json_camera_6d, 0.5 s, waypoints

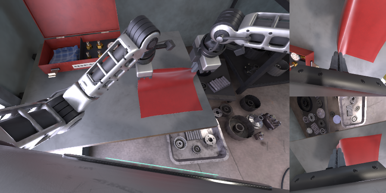R 190 -108 540, -4 29 96, 14 95 -28, 2. L -10 -86 526, -3 28 96, 13 95 -28, 3. Base. Head 8 60. Camera 496, 0 -50 -87
{"right": {"position": [0.190, -0.108, 0.540], "rotation": [0.990, -0.120, 0.074, 0.136, 0.951, -0.279], "gripper": 0.002}, "left": {"position": [-0.010, -0.086, 0.526], "rotation": [0.991, -0.114, 0.069, 0.129, 0.952, -0.277], "gripper": 0.003}, "base": [0.000, 0.000, 0.000], "head": [0.139, 1.047]}

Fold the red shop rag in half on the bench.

{"right": {"position": [0.196, -0.068, 0.515], "rotation": [0.990, -0.117, 0.079, 0.130, 0.975, -0.178], "gripper": 0.000}, "left": {"position": [-0.005, -0.045, 0.504], "rotation": [0.991, -0.114, 0.072, 0.125, 0.976, -0.177], "gripper": 0.000}, "base": [0.000, 0.000, 0.000], "head": [0.138, 1.047]}
